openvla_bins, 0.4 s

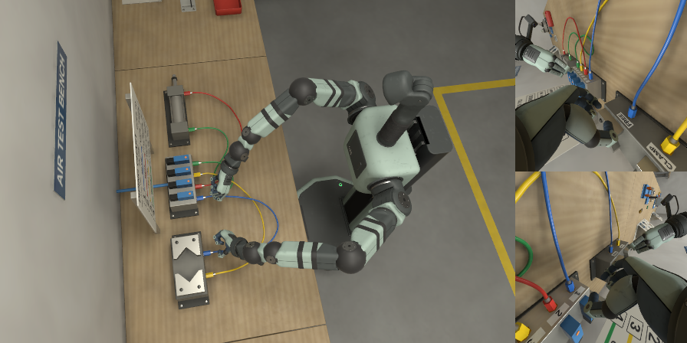R -170 69 1494, -74 26 62, 16 96 -21, 17, tips 15 18 91, 14 60 92, 5 37 61, -8 34 55. L -142 264 1413, -69 49 53, 18 82 -54, 17, tips 14 -19 90, 14 -60 92, 5 -37 62, -8 -34 55. Base. Camera 1522, 6 -40 -92

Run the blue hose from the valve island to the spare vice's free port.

163 115 113 128 128 128 51 127 129 128 128 128 128 128 128 128 128 128 128 164 114 112 128 128 128 55 128 128 128 128 128 128 128 128 128 128 128 128 128 128 128
